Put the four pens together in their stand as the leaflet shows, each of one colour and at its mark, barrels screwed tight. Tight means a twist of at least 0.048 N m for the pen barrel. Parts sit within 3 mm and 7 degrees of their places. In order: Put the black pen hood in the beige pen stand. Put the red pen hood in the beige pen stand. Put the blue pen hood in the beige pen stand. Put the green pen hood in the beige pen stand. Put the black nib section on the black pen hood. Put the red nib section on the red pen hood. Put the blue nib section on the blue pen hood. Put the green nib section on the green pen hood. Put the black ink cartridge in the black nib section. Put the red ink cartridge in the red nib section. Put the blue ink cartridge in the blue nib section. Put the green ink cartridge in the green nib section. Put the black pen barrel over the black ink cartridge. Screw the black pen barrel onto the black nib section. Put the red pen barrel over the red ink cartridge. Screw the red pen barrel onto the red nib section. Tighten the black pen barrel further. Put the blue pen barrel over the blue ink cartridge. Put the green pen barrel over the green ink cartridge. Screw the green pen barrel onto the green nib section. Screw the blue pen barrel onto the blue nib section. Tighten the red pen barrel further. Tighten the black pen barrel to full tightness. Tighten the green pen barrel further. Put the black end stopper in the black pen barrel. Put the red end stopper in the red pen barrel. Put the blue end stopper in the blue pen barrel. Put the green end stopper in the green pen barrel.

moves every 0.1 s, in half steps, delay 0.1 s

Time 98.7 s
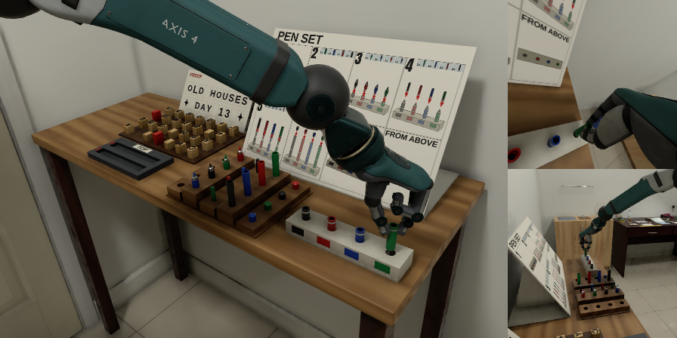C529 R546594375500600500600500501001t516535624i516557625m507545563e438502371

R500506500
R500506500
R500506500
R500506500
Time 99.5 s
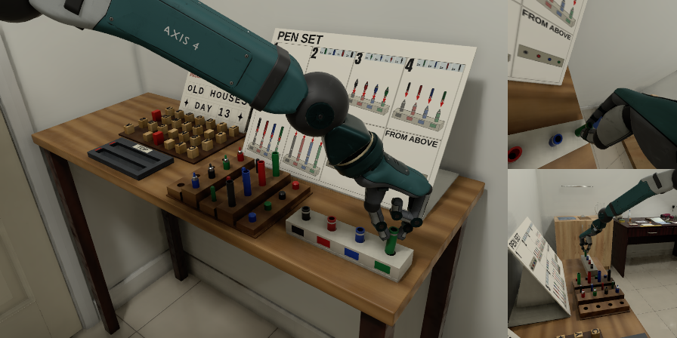C529 R546596375500600500600500501001t516536623i516558625m507545563e438503371

hold
hold
hold
hold
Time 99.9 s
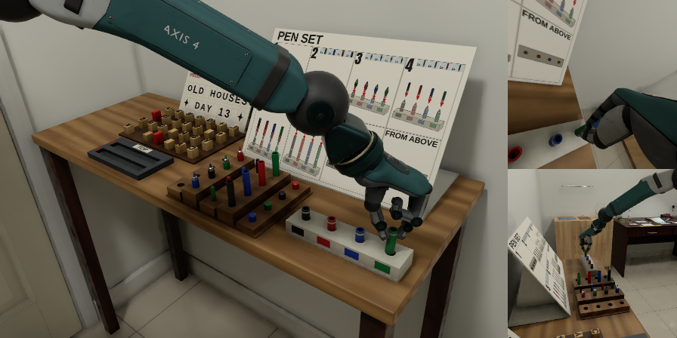C529 R546596375500600500600500501001t516535624i516558625m507545563e438503371

hold
R501500502
R501498502
R500498500
R501498497
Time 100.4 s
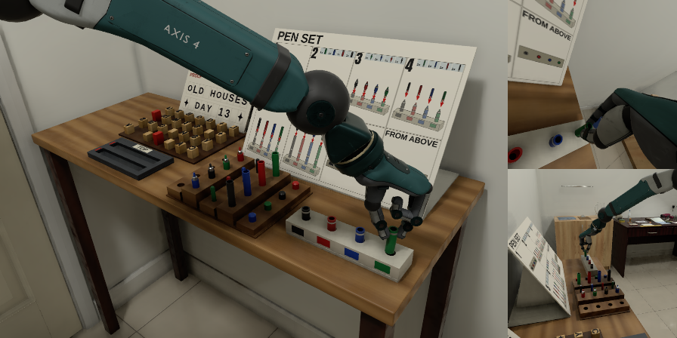C529 R546595375500600500600500501001t516535624i516558625m507545563e438503371

hold
hold
R500502500
R500504500
R500504500
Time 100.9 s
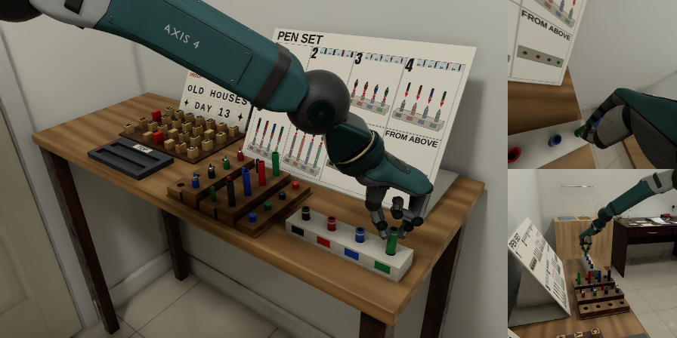C529 R546595375500600500600500501001t516535624i516558625m507545563e438503371

R500506500
R500506500
R500508500
R500510500
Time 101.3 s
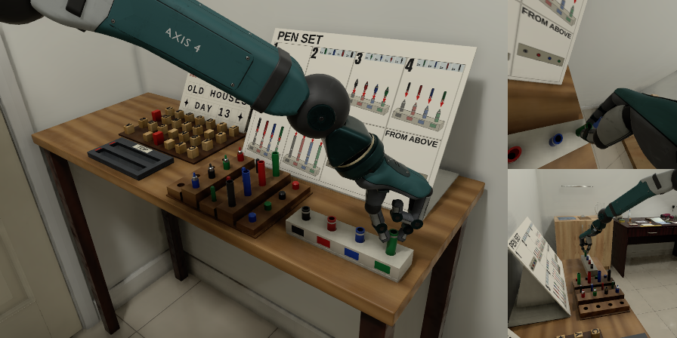C529 R546597375500600500600500501001t516535624i516558625m507545563e439504371

R498512501
R498512501
R498514501t500512496
R500512500
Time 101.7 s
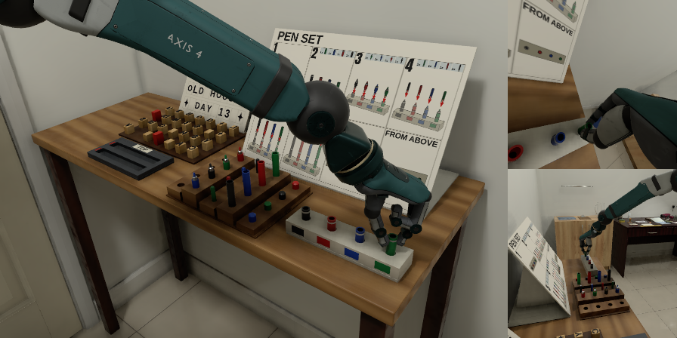C529 R546599375500600500600500501001t516535624i516558625m507545563e439504371

R500510500
R500506500
R500506500
hold
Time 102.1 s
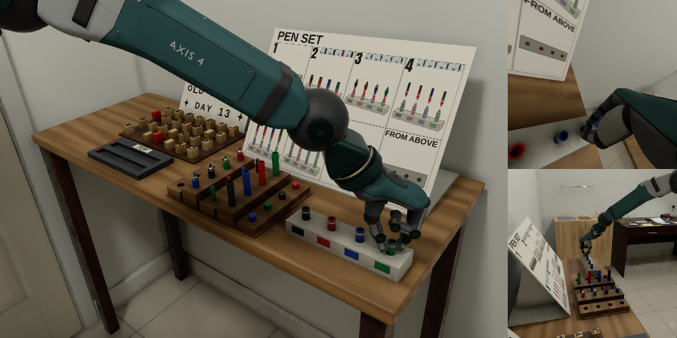C529 R546601375500600500600500501001t515535624i516558625m507545563e440506371

hold
R500502500t501508497i501491497
Rt500502499i500497499
Rt500499500i500501500
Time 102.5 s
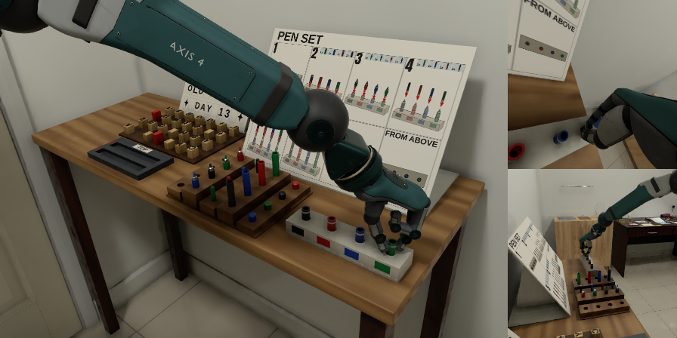C529 R546601375500600500600500501002t515535624i516558625m507545563e440506371

Rt500497500i499504500
R498500501t500495500i499506500m500500501
Rt500492500i499509500m500501504
R500498500t501495501i500506500m500499506
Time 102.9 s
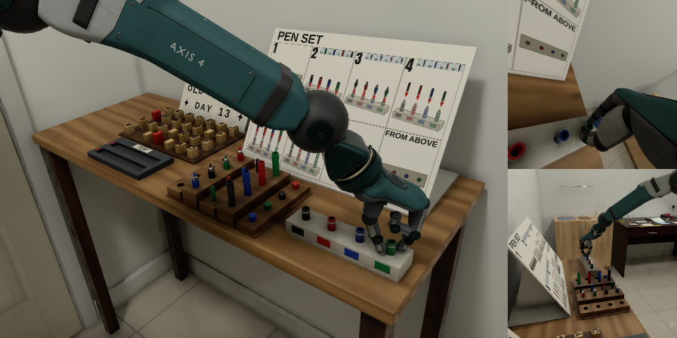C529 R546601375500600500600500501009t515530624i515563625m507545563e440506371

Rm500498508
Rt500498500i500501500
R500492500t500499500i500501500m500500502
R499484498m500500502
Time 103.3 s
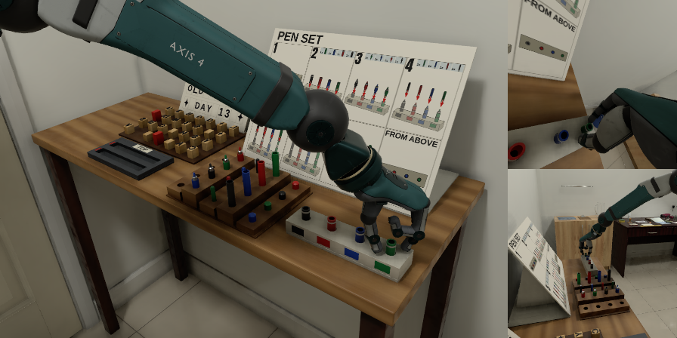C529 R546601375500600500600500501015t515526624i515568625m507544571e440505371

R499476498
R500470500m499500502
R497460504m499500502
R495448507
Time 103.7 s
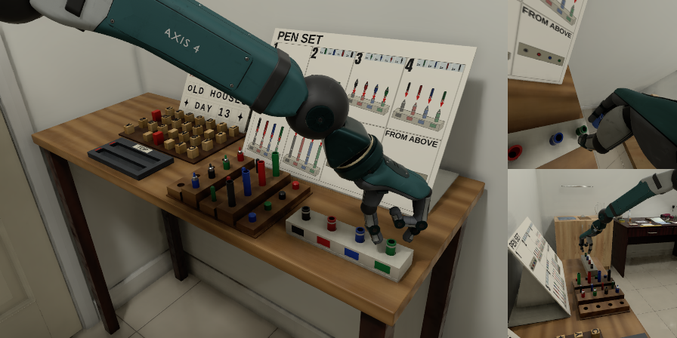C529 R546596375500600500600500501016t515525625i515569625m506543573e438503371

R481442516500498500500m500500501
R466444530500496500500
R445458547500492500500
R431478560500490500500
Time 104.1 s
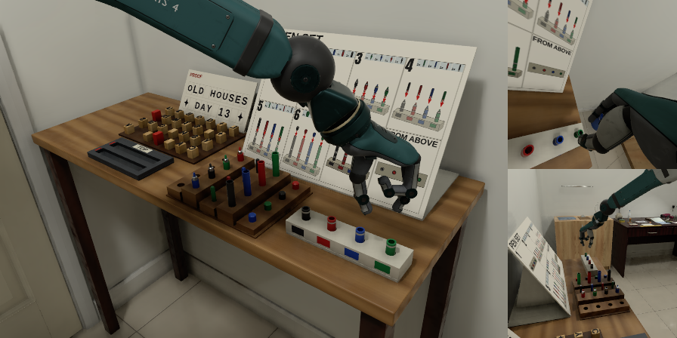C529 R539584381501600500600499504016t515525625i515569625m506543574e431491373

R425494565501488502500
R424498568501488502500
R422498569501488502500
R420498568501486502500
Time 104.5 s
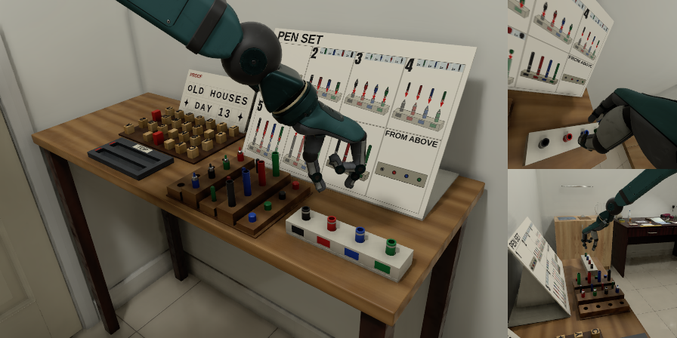C529 R523583394501600500599499512016t515525625i515569625m506543574e422480378

R418500569499486503500
R419500571501484502500
R420502574500484500500
R420504574500484500500
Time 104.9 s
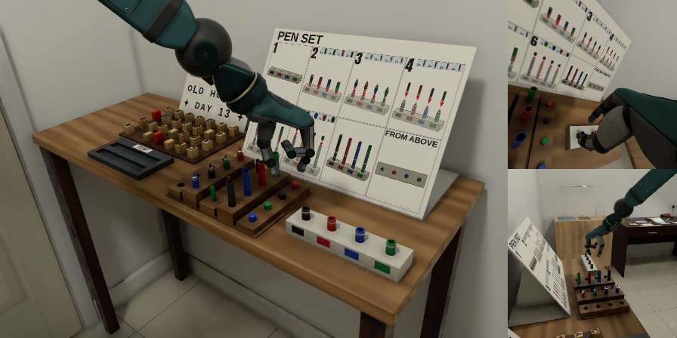C529 R506583408501600500597499523016t515525625i515569625m506543574e413473383

R420504572501482502500
R419502571501482502500
R419500571501482502500
R420500568501482502500
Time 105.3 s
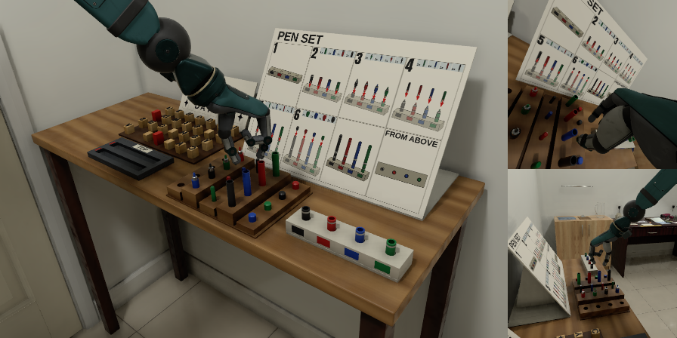C529 R491583420501600500594499533016t515525625i515569625m506543574e407469386

R424502564501482502500
R435508558501484502500
R451522546501488502500
R469534533500492500500
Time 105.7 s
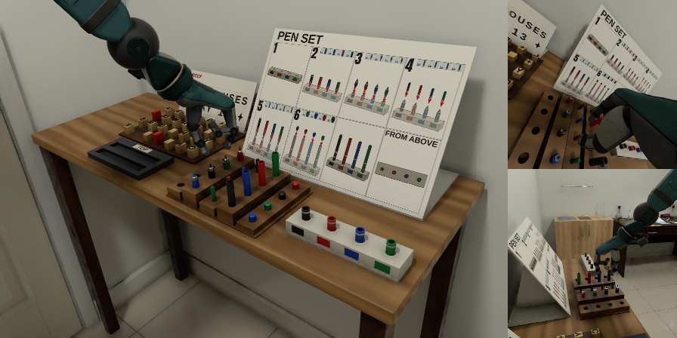C529 R477584431500600500590500544016t515525625i515569625m506543574e400466389

R484538517500496500500
R494534510500498500500
R497524504
R500516500
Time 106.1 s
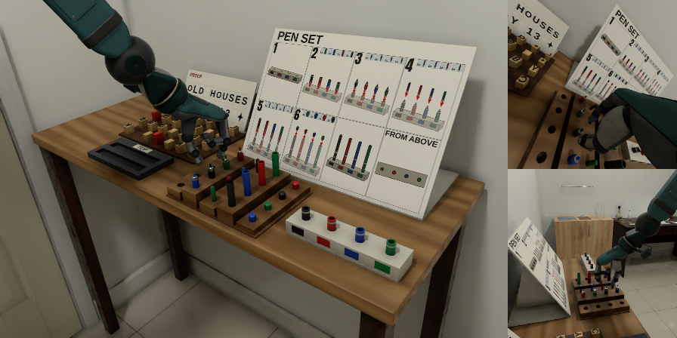C529 R474592434500600500588500547016t515525625i515569625m506543574e402469392

R500510500
R500508500
hold
hold
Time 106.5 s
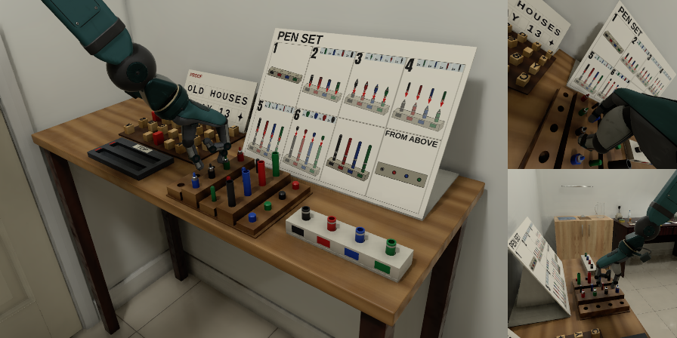C529 R474594434500600500588500547016t515525625i515569625m506543574e404470393

hold
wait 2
R500504500t500503499i500497499
R501508502t501508498i501493498m500500498
R499510503t500503500i500497500m500501500
